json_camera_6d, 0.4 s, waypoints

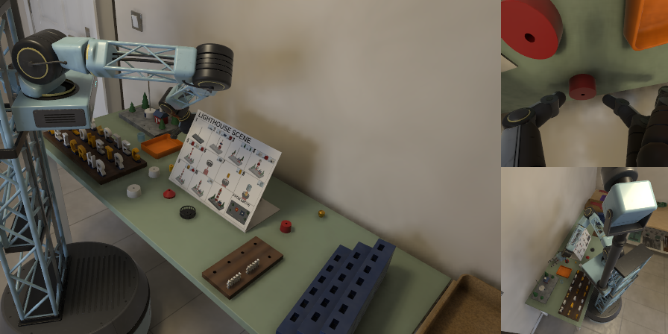R -196 -112 1832, 41 53 74, -45 -59 67, 67, tips 0 -46 176, 30 124 157, 0 44 178, -30 121 160. Base. Camera 951, 8 -84 -54
{"arm": {"position": [-0.196, -0.112, 1.832], "rotation": [-0.796, 0.606, -0.002, -0.450, -0.589, 0.671], "gripper": 0.067, "thumb": [0.000, -0.046, 0.176], "index": [0.030, 0.124, 0.157], "middle": [0.000, 0.044, 0.178], "ring": [-0.030, 0.121, 0.160]}, "base": [0.000, 0.000, 0.000]}

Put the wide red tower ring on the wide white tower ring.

{"arm": {"position": [-0.198, -0.097, 1.840], "rotation": [-0.795, 0.606, -0.001, -0.450, -0.589, 0.671], "gripper": 0.056, "thumb": [0.000, -0.042, 0.176], "index": [0.030, 0.125, 0.157], "middle": [0.000, 0.040, 0.178], "ring": [-0.030, 0.124, 0.157]}, "base": [0.000, 0.000, 0.000]}
